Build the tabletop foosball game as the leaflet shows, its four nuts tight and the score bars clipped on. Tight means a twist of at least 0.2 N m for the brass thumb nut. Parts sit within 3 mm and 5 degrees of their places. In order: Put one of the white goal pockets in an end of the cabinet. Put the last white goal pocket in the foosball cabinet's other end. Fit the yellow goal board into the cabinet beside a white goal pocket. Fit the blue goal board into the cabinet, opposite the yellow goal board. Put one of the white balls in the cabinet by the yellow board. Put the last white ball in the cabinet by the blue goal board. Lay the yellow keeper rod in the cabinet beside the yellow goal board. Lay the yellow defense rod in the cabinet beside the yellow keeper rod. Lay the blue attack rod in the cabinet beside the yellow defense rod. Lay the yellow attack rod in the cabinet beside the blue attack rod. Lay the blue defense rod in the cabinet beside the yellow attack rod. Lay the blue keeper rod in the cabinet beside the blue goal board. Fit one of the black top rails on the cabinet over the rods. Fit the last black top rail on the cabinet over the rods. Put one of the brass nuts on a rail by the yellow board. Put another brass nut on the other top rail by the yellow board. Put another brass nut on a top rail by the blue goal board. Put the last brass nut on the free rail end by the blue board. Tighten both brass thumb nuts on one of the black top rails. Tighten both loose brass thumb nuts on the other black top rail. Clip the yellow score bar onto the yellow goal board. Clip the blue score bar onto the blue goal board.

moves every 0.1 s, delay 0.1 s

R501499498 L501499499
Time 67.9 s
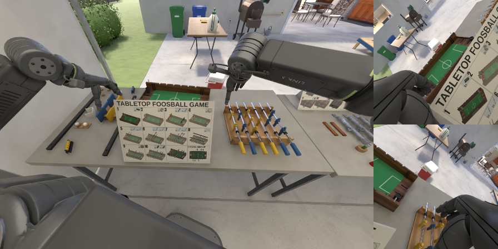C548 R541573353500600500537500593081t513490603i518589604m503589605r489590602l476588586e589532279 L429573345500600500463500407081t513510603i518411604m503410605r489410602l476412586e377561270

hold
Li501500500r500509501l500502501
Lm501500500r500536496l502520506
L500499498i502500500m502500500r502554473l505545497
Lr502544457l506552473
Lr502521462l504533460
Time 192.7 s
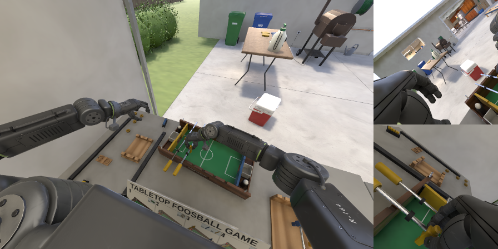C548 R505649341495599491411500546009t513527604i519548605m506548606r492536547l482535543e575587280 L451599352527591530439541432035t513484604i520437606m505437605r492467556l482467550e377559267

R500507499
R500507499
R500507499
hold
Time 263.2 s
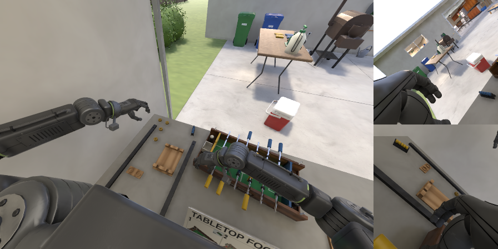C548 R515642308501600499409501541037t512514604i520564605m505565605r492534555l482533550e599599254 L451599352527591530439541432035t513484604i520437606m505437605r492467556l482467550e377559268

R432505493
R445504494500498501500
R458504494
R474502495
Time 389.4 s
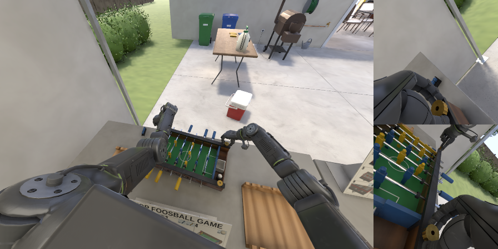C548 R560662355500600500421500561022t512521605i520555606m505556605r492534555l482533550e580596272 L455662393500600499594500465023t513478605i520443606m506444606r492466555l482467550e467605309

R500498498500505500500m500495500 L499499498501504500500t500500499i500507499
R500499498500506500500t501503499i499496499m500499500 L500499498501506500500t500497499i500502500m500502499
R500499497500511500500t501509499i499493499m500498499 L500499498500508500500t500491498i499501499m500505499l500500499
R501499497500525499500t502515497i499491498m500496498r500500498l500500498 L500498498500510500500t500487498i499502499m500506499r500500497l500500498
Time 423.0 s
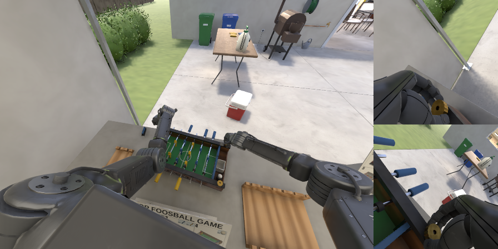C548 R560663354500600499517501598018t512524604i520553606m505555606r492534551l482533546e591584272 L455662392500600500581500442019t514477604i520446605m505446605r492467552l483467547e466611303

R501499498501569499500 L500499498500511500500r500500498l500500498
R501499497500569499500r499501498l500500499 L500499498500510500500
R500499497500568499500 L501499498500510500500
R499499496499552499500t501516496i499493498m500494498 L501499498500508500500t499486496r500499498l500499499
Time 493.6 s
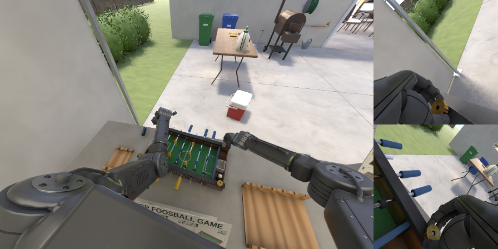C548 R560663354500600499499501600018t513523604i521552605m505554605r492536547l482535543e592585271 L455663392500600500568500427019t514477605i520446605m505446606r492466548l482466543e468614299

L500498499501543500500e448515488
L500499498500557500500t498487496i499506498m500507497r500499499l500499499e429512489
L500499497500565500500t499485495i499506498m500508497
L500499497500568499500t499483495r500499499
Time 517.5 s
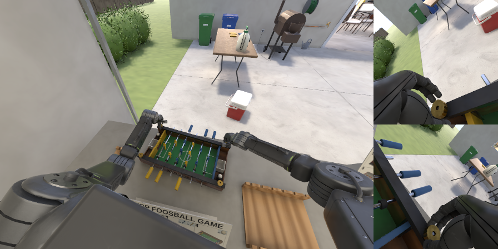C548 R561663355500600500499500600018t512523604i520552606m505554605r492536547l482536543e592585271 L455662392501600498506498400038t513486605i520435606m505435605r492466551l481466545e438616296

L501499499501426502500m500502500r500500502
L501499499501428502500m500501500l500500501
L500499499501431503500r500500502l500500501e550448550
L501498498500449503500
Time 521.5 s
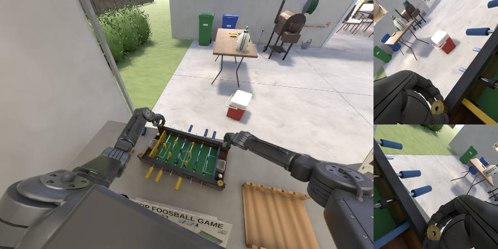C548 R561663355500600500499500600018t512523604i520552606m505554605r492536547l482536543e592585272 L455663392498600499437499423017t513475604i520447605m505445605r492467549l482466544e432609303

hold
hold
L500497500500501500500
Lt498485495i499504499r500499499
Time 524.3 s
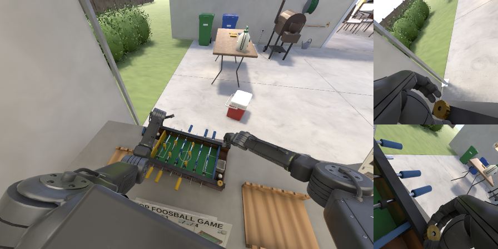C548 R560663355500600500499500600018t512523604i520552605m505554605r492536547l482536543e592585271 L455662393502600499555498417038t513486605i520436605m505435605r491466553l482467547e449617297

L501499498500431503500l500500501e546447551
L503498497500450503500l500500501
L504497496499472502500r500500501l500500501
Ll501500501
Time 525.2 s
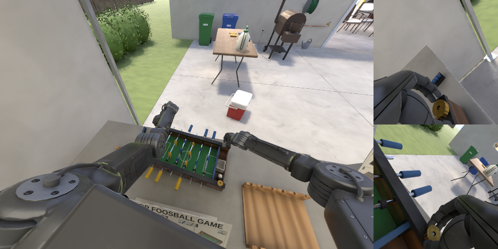C548 R560663354500600500499500600018t512522604i520551605m505554605r492536547l482536543e592584271 L455662392500600500597500477038t513486605i520436605m505435605r492466556l482467550e466601313

L500500498501503500500m500505500
L500500498501504500500t500495500i500504500m500505500
L500500498500505500500t500495500i500504500m500505500
L500499498500505500500t500495500i500504500m500505500
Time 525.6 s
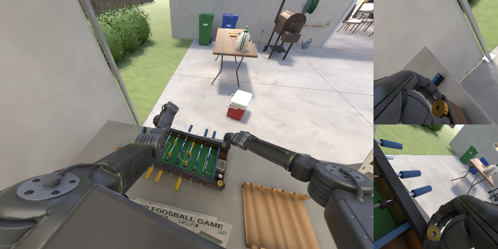C548 R560663354500600500499500600018t512522604i520551605m505554605r492536547l482536543e592584271 L455662392500600500597500475026t512480605i520441605m505441605r492466556l482467550e466602312

Rt502514497i498491497 L500498498500505500500t500495500i500504500m500505500
L500498497500506500500t500500499i500504500m500500499
L500498498500515500500t500497499i500501500m500502499
L500499498500532500500t501491498i499502499m500504498r500500499l500500499
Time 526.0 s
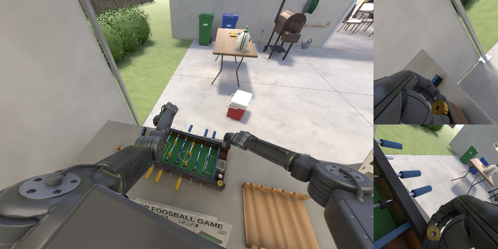C548 R560663354500600500499500600018t512522604i520552605m505554605r492536547l482536543e592584271 L455662393500600500595500470021t512478605i520445605m505445606r492466556l482467550e465604310

L500499498501548500500t501486497i499505499m500507498r500500497l500500498
L500499498501558500500t501482495i499507498m500508497l501500498
L499498498501562500500l501499498e460526470
L500498498501563500500t500484495r500500498l501499498
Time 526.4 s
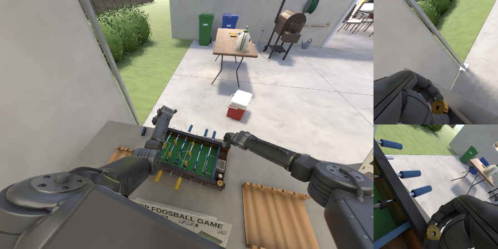C548 R560663355500600500499500600018t512523604i520552605m505554605r492536547l482536543e592584271 L455663393501600499573499432019t513476605i520445605m505445605r492466553l482467548e460614301

L500498498501563500500i499507498r500500498
L500498498501563500500r500500498l500500498
L500498498501563499500
L500498498501563499500r500500498l500500498
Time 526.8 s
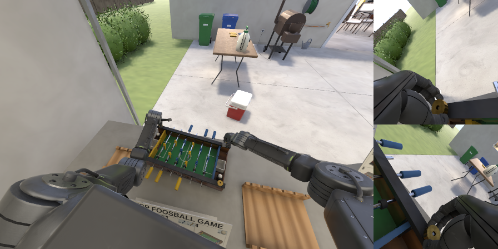C548 R561663355500600499499501600018t512523604i520552605m505554605r492536547l482536543e592585271 L455663392499600499512499401018t513476605i520445605m506445605r492466551l482466546e445618295

L500498498500563499500
L500498498500563499500
L500497498500554498500m499509497r500499498l500499498
L500497499501535498500
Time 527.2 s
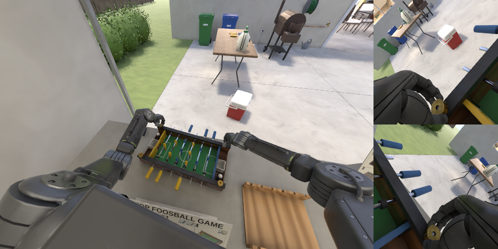C548 R561663354500600499499501600018t512523604i520552605m505554605r492536547l482536543e593585271 L455663392498600499444498417018t511476604i520445605m505445605r492466549l482466544e433612301

L500497499501517498500
Lt502487496m500507498r500499499
Lt502488497i499506498m501505498
Lt501489497
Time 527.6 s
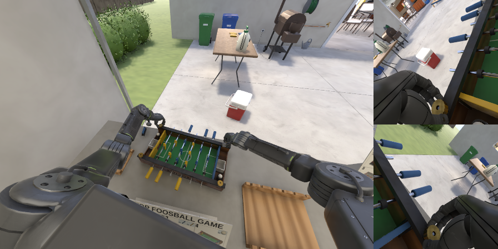C548 R561663354500600499499501600018t512523604i520552605m505554605r492536547l482536543e593584271 L455663392500600500422500438018t512476605i520445605m504446605r492465548l482465543e433606306

Lt501491498i499505499m500504499
L501497498500498500500t500497499i500502499m499502499
L501497497500495500500t499500500i500499500m499500500
L501497498500488500500t500501500i500499500m500499500
L500497498500480500500t500501500i500498500m500498500
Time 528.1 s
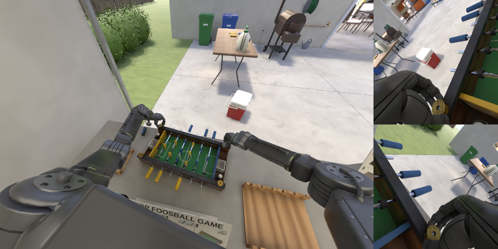C548 R561663354500600499499501600018t512523604i520552605m505554605r492536547l482536543e592584271 L455662392500600500423500436020t513477605i520444605m504445606r492464547l482465543e432606306

L500497498500464500500t500502500i500498500m500498500
Rt500513496 L501497498500448500500t500505500i500495500m500495500r500501501l500500501
L502497499500435500500t500508500i500492500m500492500r500501504l500500502
L502497499501429500500i500494500r500501503l500501502e541523482
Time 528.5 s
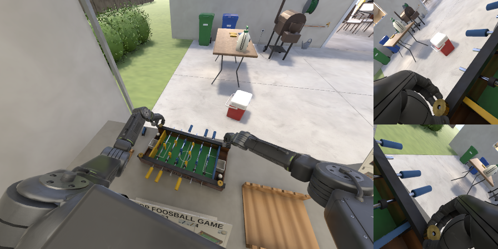C548 R561663354500600499499501600018t512523604i520552605m505554605r492536547l482536543e592585271 L455662392500600499448499414026t512480605i520441605m504442606r492465547l482465543e432612300

L501498499501427501500m501496500r500501506l500502505
L501498499501426502500l500501502
L501499499501426502500
L502499499501426502500r500500502l501500503
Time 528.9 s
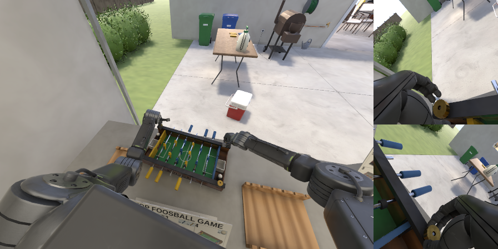C548 R561663355500600499499500600018t512523604i520552605m505554605r492536547l482536543e592585271 L455662392502600499525498403038t512486605i520435605m505435606r492466553l482467547e446618296

L502499499501428502500l500500501
L502499499500431503500l500500501
L502498498500447503500l500500501
L502497497
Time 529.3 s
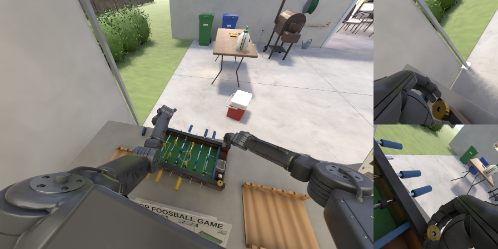C548 R560663355500600500499500600018t512523604i520552605m505554605r492536547l482536543e592585271 L454663393502600500583498444039t512486605i520435605m506435606r492466555l482467548e462609306

hold
hold
L501498497499499500500
hold
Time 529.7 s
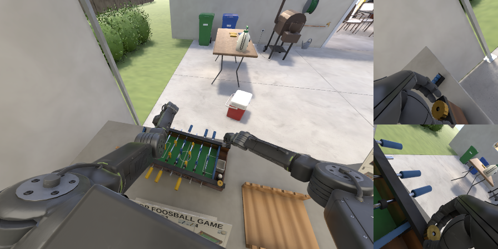C548 R560663354500600500499500600018t512523604i520552605m505554605r492536547l482536543e592585271 L455663393500600500597500477039t512486605i520435605m506435606r492466555l482467550e465601313

hold
hold
L500498497500501500500t500495500i499504500m500505500
L500498497500503500500t500494500i499505500m500506500
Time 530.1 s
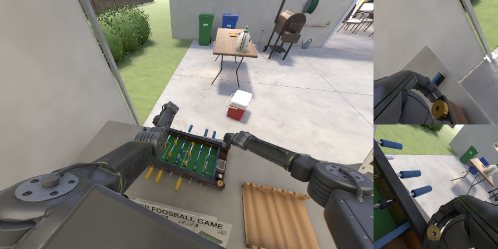C548 R560663354500600499499501600018t512523604i520552605m505554605r492536547l482536543e592585271 L455663393500600500597500477039t512486605i520435605m506435606r492466555l482467550e465600313

L500498497501504500500t500494500i500505500m500506500
L500498497501504500500t500495500i500505500m500506500
L501499498500504500500t500495500i500505500m500506500
L501499498500505500500t500495500i500505500m500506500
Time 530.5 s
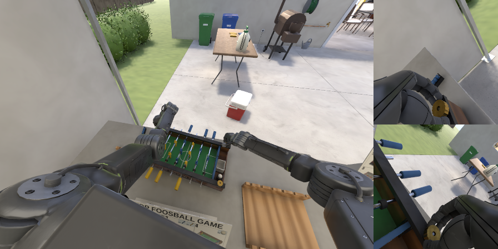C548 R560663354500600499499501600018t512523604i520552605m505554605r492536547l482536543e592585271 L455663392500600500596500474025t512480605i520442605m505443606r492466555l482467550e465602312

L501499498500506500500t500495499i500505500m500501499
L501498498500510500500t500498499i500501500m500503499
L500499498500525500500t501493498i499503499m500505498r500500499
L500499498500542500500t501489497i499505498m500508497r500500497l500500498
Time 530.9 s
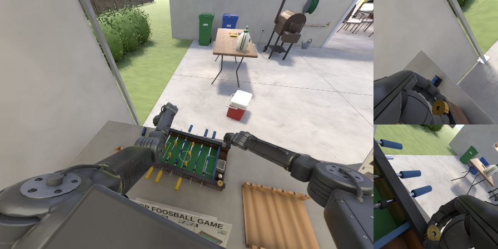C548 R560663354500600499499501600018t512523604i520552605m505554605r492536547l482536543e592585271 L455663393500600500594500466021t513478605i520444606m505444606r492466555l482467550e465605310

L500499497501555500500l501500498
L500498497501561500500t500488497e460531467
L500498497501563500500t499487496i499505498m499508497r500500498l501499498e448520475
L500498497501563500500t498485496i499506499m499509497r500500498l500500498
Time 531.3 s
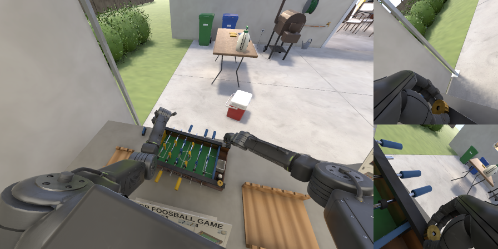C548 R560663354500600499499501600018t512523604i520552605m505554605r492536547l482536543e592585271 L455663392500600499559499419018t515476604i520445605m506445605r492466553l483467548e457615299

L500498498501563500500r500500498l500500498
L500498498501563499500t498486496r500500498l500500498
L500499498500563499500t498487496i500507498r500500498
L499499498500563499500
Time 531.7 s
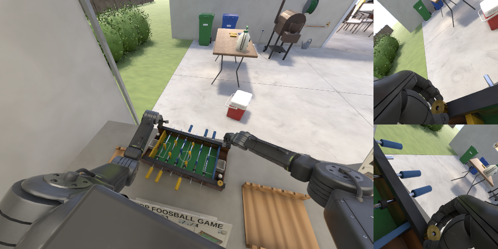C548 R561663354500600500499500600018t512523604i520552605m505554605r492536547l482536543e592585271 L455663392499600499492499400018t514475604i520446605m505445606r492466550l482467545e440617295

L499499498500563499500i499506498r499499498l500499498
L498499498500559498500
L499498499501543498500
L499498499501524498500
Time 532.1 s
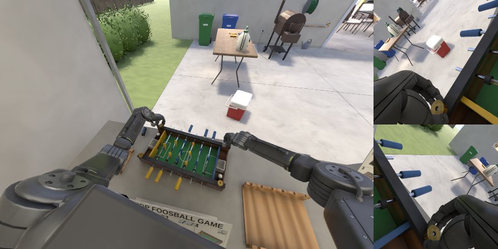C548 R561663355500600500499500600018t512523604i520552605m505554605r492536547l482536543e592585271 L455663392499600499431499428017t513476604i520447605m505445606r491466548l482466543e431609303

hold
Lt498486496i499505499r500499499l500499500
hold
Rt502514496
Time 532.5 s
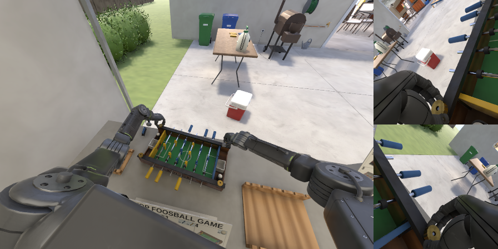C548 R560663355500600500499500600018t512523604i520552605m505554605r492536547l482536543e592585271 L455663392500600500422500438018t513476604i520446605m505445606r491465547l482465543e431605307

L500498498500499500500t499493498i500503499m500505498
L500498498500497500500t500501500i500500499m500501500r500501500l500501500
L499498498500491500500i500499500m500499500
L500497498500484500500t500502500i500498500m500499500
L500497498500470500500t500502500i500498500m500498500
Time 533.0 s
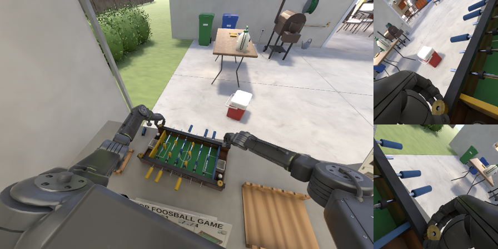C548 R560663354500600499499501600018t512523604i520552605m505554605r492536547l482536543e592585271 L455663392500600500425500434021t514478605i520445605m505444606r492466547l481465543e431606306

L501497498500454500500t500503500i500498500m500498500e505522476
L501498498500439500500t499508500i499492500m500491499r500500503l500500502
L502497498501431500500i499491500m500492499r500501503l501501503
L502497499501428500500i500494500m500495499r500500506l501502503
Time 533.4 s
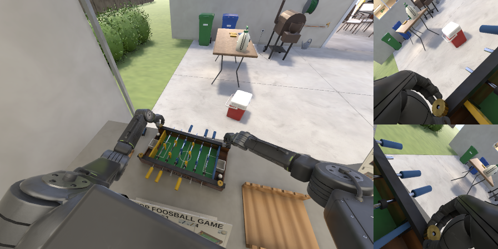C548 R561663354500600499499501600018t512523604i520552605m505554605r492536547l482536543e592585271 L455663392500600499467499406032t513483605i520439605m505438606r492466549l481466544e431612299

L502497499501427501500r500500504l501501504
L501498499501426501500i500501500r500500503
L502499499501426502500i500501500r500500502l500500503
L502500499500427502500m501500500r500500502
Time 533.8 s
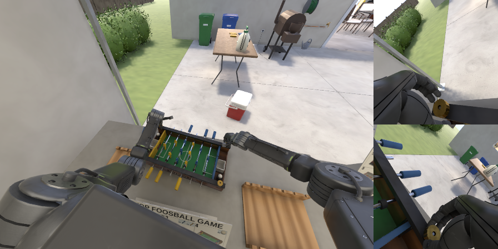C548 R560663355500600499499501600018t512523604i520552605m505554605r492536547l482536543e592585271 L455663392502600499546498411039t513486604i520435605m505435605r492466553l482467548e446617296

L501499499500428503500
L502498498500439503500l500500501e541446550
L503497497500460503500
hold
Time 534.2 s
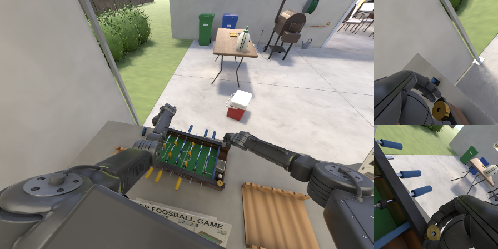C548 R560663354500600499499501600018t512523604i520552605m505554605r492536547l482536543e592585271 L454663393501600501595499468039t513486604i520435605m506435605r492466555l482467550e462607308

hold
hold
hold
L501498498500502500500t500498500i500502500m500502500
